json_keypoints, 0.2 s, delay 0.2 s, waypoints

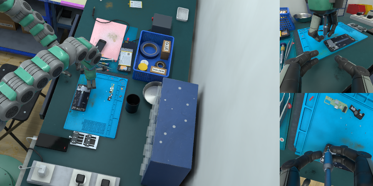R 676 195 39, -1 0 -100, -3 -100 0, 17, tips 0 -17 130, 12 16 131, -12 17 130. L 611 279 51, 47 -72 -52, -84 -54 0, 40, tips 0 29 145, 12 -28 146, -12 -28 147. Camera 455 -762 1531, 26 48 -84, 95 -29 13
{"right": {"points": [677.0, 195.4, 159.0, 676.8, 213.8, 39.0, 675.7, 177.1, 39.0], "thumb": [0.0, -17.3, 129.6], "index": [11.5, 16.1, 130.6], "middle": [-11.5, 16.8, 130.5]}, "left": {"points": [554.9, 365.6, 113.1, 585.7, 263.1, 51.2, 635.9, 295.5, 51.4], "thumb": [0.0, 29.0, 145.1], "index": [11.5, -27.9, 146.5], "middle": [-11.5, -27.9, 146.6]}}

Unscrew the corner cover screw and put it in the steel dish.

{"right": {"points": [680.1, 195.3, 155.0, 690.7, 209.7, 34.9, 668.9, 179.8, 35.0], "thumb": [0.0, -17.2, 129.6], "index": [11.5, 16.5, 130.6], "middle": [-11.5, 17.3, 130.7]}, "left": {"points": [554.6, 365.8, 113.4, 585.6, 263.4, 51.5, 635.5, 295.6, 51.7], "thumb": [0.0, 29.1, 145.1], "index": [11.5, -28.0, 146.4], "middle": [-11.5, -28.0, 146.5]}}
